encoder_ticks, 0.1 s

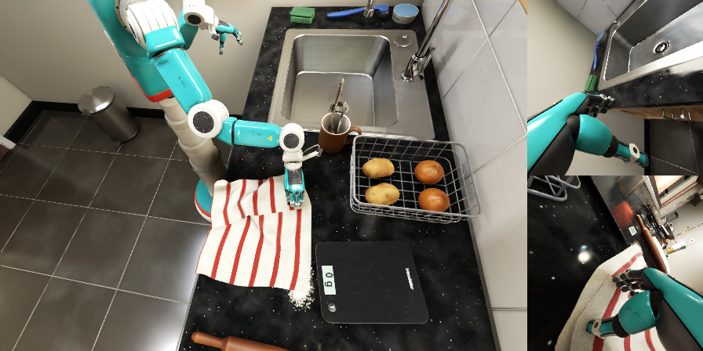R joints -6 41 38 65 -1 -81 80, 126 -533 17, -4 0 -100, -51 -86 2, 54, tips 10 -1 82, 14 63 83, 3 63 83, -8 63 80, -18 62 71. L joints 17 -2 -53 129 -21 -115 42, 253 -25 129, 0 0 -100, -100 0 0, 63, tips 10 8 81, 14 -69 82, 3 -70 83, -8 -70 80, -19 -69 68. Torso joints 449. Camera -58 -731 625, 21 43 -88, 81 -58 -9
1985,2519,2478,2789,2040,1128,2963,54,10,-1,82,14,63,83,3,63,83,-8,63,80,-18,62,71,2244,2023,1441,3514,1806,739,2521,63,10,8,81,14,-69,82,3,-70,83,-8,-70,80,-19,-69,68,449

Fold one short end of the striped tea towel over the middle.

1994,2516,2470,2769,2035,1144,2970,54,10,-1,82,14,62,82,3,63,83,-8,63,80,-19,63,70,2244,2023,1440,3514,1806,739,2521,63,10,8,81,14,-69,82,3,-70,83,-8,-70,80,-19,-69,68,449
